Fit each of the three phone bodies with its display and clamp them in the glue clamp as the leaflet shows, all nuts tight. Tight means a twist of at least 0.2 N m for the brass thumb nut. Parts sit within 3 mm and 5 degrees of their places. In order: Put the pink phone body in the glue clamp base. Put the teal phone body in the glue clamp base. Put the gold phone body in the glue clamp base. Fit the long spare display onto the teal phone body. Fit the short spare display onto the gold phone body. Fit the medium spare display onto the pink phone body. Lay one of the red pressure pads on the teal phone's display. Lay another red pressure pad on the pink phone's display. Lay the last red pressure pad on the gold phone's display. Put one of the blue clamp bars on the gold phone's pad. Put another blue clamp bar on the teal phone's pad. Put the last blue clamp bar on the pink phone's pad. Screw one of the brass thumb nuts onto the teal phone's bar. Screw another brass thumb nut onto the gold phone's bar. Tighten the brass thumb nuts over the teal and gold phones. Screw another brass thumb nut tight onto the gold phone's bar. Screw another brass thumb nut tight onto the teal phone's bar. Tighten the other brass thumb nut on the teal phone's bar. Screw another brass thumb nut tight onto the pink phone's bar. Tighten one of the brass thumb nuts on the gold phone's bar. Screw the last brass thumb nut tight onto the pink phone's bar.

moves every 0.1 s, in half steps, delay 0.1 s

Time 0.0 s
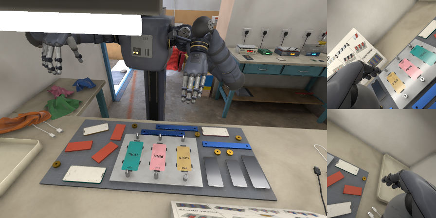C537 R415552386500600500474500403096t515488623i521606624m504606625r487607622l472604602e356541441 L524569373500600500526500597096t515512623i521394624m504394625r487393622l472396602e585578414

hold
B500500503
B500500510
B500500521
R503500499 B500500532
L504500500 B500500542
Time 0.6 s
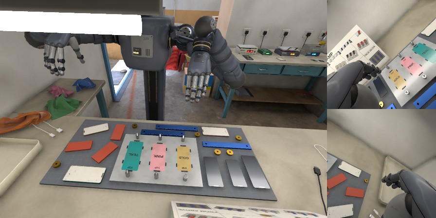C537 R419552383500600500478500402096t515488623i521606624m504606625r487607622l472604602e358541438 L529569375500600500522500598096t515512623i521394624m504394625r487393622l472396602e587577417

B500500551
B500500559
B500500566
R503500499 L502500501 B500500572
B500500577
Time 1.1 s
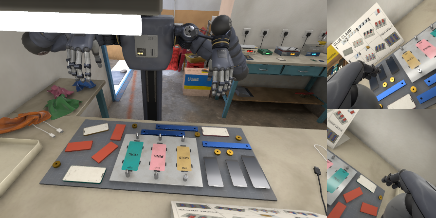C537 R444552373500600500499500400096t515488623i521606624m504606625r487607622l472604602e371541415 L553569388500600500501500600096t515512623i521394624m504394625r487393622l472396602e600577440

B500500580
B500500581
R499498502 B500500581
B500500580
B500500578
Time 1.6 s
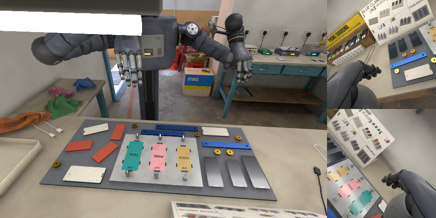C537 R482552369500600500529500404096t515488623i521606624m504606625r487607622l472604602e400540387 L582570414500600500471500596096t515512623i521394624m504394625r487393622l472396602e611578477

B500500574
B500500569
B500500562
B500500555
B500500546
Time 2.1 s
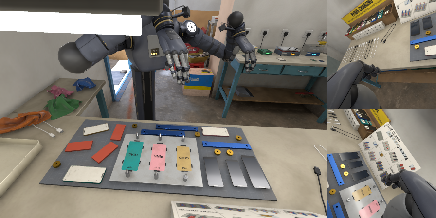C537 R514552374500600500552500415096t515488623i521606624m504606625r487607622l472604602e431540370 L599570443500600500448500585096t515512623i521394624m504394625r487393622l472396602e612578513

R498500499 B500500536
L498500499 B500500526
R497500498 B500500515
R494500498 L498498496 B502500506
B512500500
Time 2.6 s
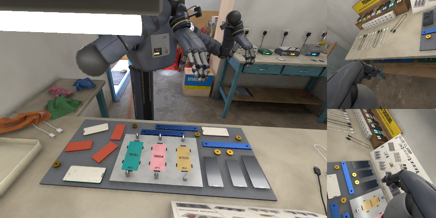C537 R527552378500600500561500420096t515488623i521606624m504606625r487607622l472604602e447540365 L604570456500600500439500580096t515512623i521394624m504394625r487393622l472396602e608578529

L499500497 B528500499
B542500499
B549500500
B548500500
B540500500
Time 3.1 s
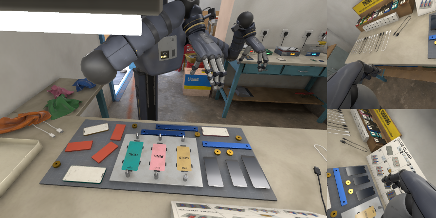C537 R538552362500600500561500420096t515488623i521606624m504606625r487607622l472604602e456541353 L615570440500600500439500580096t515512623i521394624m504394625r487393622l472396602e618578516

B524500499
B508500497
B500500490
R496496507 B499500478
R498500499 B500500464
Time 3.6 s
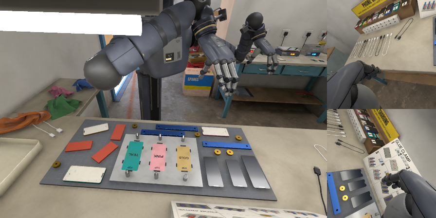C537 R540552356500600500559500419096t515488623i521606624m504606625r487607622l472604602e461541344 L619569432500600500441500581096t515512623i521394624m504394625r487393622l472396602e625577506

L501502491 B500500452
B500500443
R496498500 L496498500 B500500435
B500500428
R497500501 B500500424
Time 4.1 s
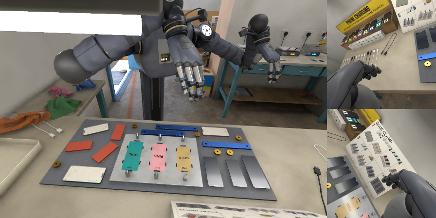C537 R515552349500600500542500409096t515488623i521606624m504606625r487607622l472604602e438541352 L608569408500600500458500591096t515512623i521394624m504394625r487393622l472396602e629577482

B500500422
L498500499 B500500422
B500500424
B500500429
B500500435
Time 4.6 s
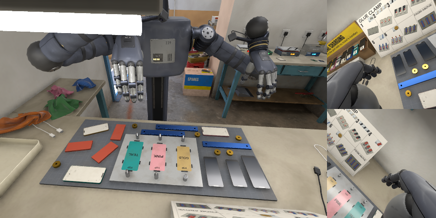C537 R479552348500600500515500401096t515488623i521606624m504606625r487607622l472604602e406541374 L584569378500600500485500599096t515512623i521394624m504394625r487393622l472396602e625577444

B500500443
B500500454
R503500499 L502500501 B500500465
L503500502 B500500478
B500500490
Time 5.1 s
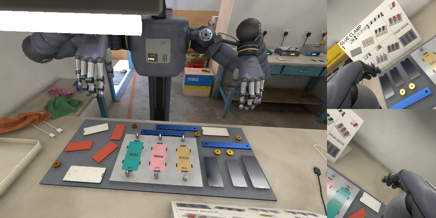C537 R457552353500600500497500400096t515488623i521606624m504606625r487607622l472604602e388541393 L566569364500600500503500600096t515512623i521394624m504394625r487393622l472396602e617577419

R504498500 L504500500
hold
hold
hold
hold
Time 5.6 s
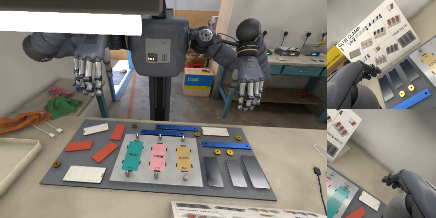C537 R456552353500600500496500400096t515488623i521606624m504606625r487607622l472604602e387540394 L566570364500600500504500600096t515512623i521394624m504394625r487393622l472396602e616577417

R500500500
R504502500502500497500
R512506503505500492500e500502500
R522512507507500485500e495498504
R530516509511502479500e495500504
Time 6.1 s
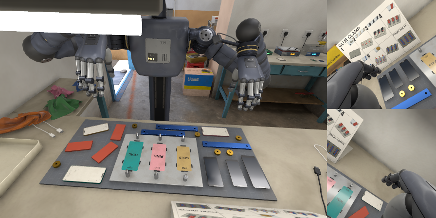C537 R458553354504600503496503400096t515488623i521606624m504606625r487607622l472604602e387541394 L566569364500600500504500600096t515512623i521394624m504394625r487393622l472396602e616577417

R538518515518504471500e495502504
R548520518523506465500e495504504
R554518523528508459500e491506506
R560514529534512453500e490504508
R563508531541518446500e492504509
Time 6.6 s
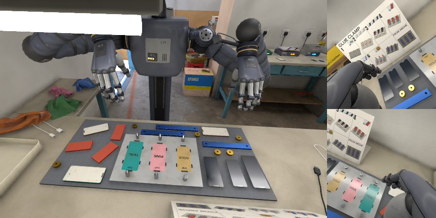C537 R472558359534591521495524403096t515488623i521606624m504606625r487607622l472604602e386541395 L566569364500600500504500600096t515512623i521394624m504394625r487393622l472396602e616577418

R567496533549524441500e489504510 Le501500498
R568486531560528439500e489504510 Le499500497
R565472525568534437500e490504512
R558458513577542435500e486506510
R550448499587548434500e485508512
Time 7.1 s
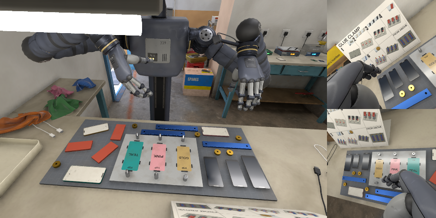C537 R491552368581541542499573431096t515488623i521606624m504606625r487607622l472604602e384542397 L566569364500600500504500600096t515512623i521394624m504394625r487393622l472396602e616577417

R539442480597552433500e485508512
R522438455604556433500e484506514
R505442429610560435500e483508515
R485452408616562436500e487508513
R464470389622562435500e487508513
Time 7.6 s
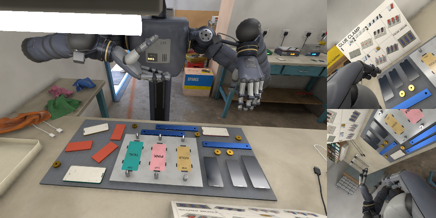C537 R499534355593464493536593509096t515488623i521606624m504606625r487607622l472604602e380544401 L566569364500600500504500600096t515512623i521394624m504394625r487393622l472396602e616577417

R442494375623562433500e486508515
R423522371623564433500e486506515
R407550374621566432500e485506516
R395574386618566430500
R387598402614566433500
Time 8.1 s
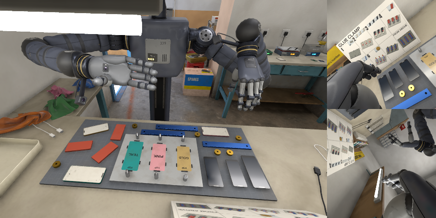C537 R479539319540482410591515538096t515488623i521606624m504606625r487607622l472604602e377545404 L566569364500600500504500600096t515512623i521394624m504394625r487393622l472396602e616577417

R382616425608568434500
R381624448600570436500
R385630472592572440500e489504514
R393630494585572445500e490498512
R403622512576570451500e490498512
